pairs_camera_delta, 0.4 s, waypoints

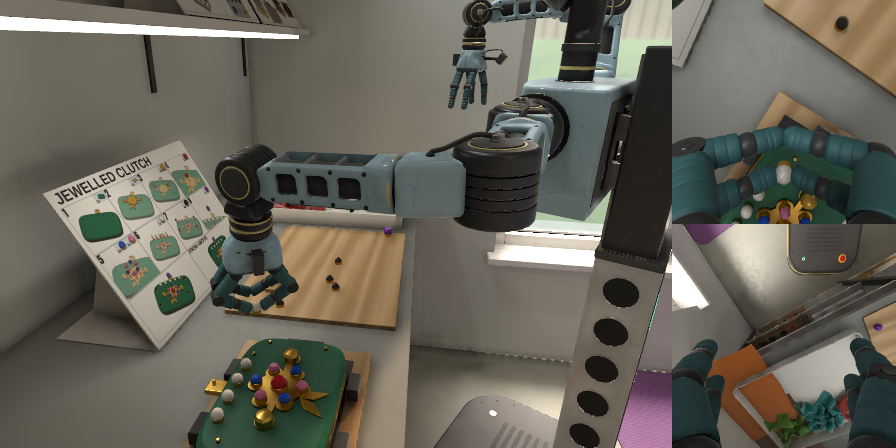R 362 -335 1273, 0 93 36, -62 28 -73, 112, tips 19 -66 131, 19 66 131, -19 66 131, -19 -66 131. L -127 127 716, -6 87 48, 93 -13 34, 0, tips 19 6 108, 19 -7 108, -19 -13 109, -19 13 109. Base. Camera 476, 0 -93 -36

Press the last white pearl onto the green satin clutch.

R: position x=+0 y=+0 z=+0 rotation rx=-0.1 ry=+0.0 rz=+0.0 | L: position x=+1 y=+42 z=-27 rotation rx=+0.0 ry=-0.4 rz=-0.3 thumb thumb_x=+0 thumb_y=-1 thumb_z=-1 index index_x=+0 index_y=+3 index_z=-2 middle middle_x=+0 middle_y=+4 middle_z=-3 ring ring_x=+0 ring_y=-4 ring_z=-3 | base forward=+0 left=+0 turn_left=+0.0
